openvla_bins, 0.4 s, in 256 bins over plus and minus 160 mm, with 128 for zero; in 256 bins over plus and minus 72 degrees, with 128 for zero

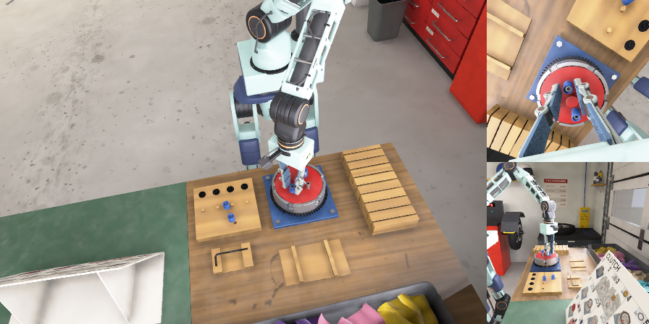R 136 61 953, 13 62 77, -79 -40 46, 27. Base. Camera 903, -13 -62 -77

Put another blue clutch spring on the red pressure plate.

117 118 113 128 126 125 50 128 128 128
